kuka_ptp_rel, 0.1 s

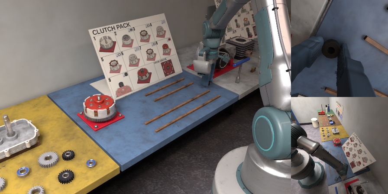R joints 40 36 98 0 46 -49, 469 -364 16, 0 0 -100, -17 99 0, 30. Torso joints 45. Base. Camera -58 589 584, 59 -62 -52, -72 -69 1

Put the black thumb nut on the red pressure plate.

PTP_REL {A1 -1.85, A2 -1.62, A3 0.81, A4 -0.57, A5 0.69, A6 -2.49}
GRIP(20.4)
